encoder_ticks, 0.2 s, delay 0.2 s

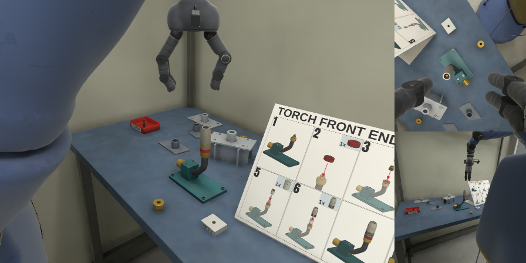R joints 146 17 -109 117 -63 46 45, 543 48 323, 0 0 -100, -83 55 0, 80, tips 0 -52 176, 15 50 178, -15 50 178. Torso joints 556. Camera 177 -515 495, 51 76 -41, 83 -55 2
3711,2245,806,3379,1332,2577,2565,80,0,-52,176,15,50,178,-15,50,178,556

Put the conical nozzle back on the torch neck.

3716,2244,809,3378,1327,2586,2564,80,0,-53,177,15,50,178,-15,50,178,556
